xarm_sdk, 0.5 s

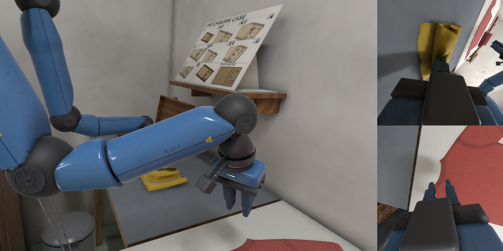R 590 -187 138, 25 23 -94, 67 -74 -1, 28. L 449 234 33, 23 -75 -62, 18 -59 79, 2. Base. Camera 376 -598 420, 21 95 -24, 98 -20 6
right.set_servo_cartesian([590.3, -186.9, 137.6, -179.7, -20.0, 42.1])
right.set_gripper_position(250)
left.set_servo_cartesian([449.1, 233.7, 33.3, 128.0, 0.0, 17.0])
left.set_gripper_position(18)
base.move(0.0, 0.0, 0.0)

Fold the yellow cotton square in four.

right.set_servo_cartesian([590.3, -186.7, 137.6, -179.7, -20.0, 42.1])
left.set_servo_cartesian([455.3, 215.9, 69.6, 135.3, 0.1, 17.0])
left.set_gripper_position(0)
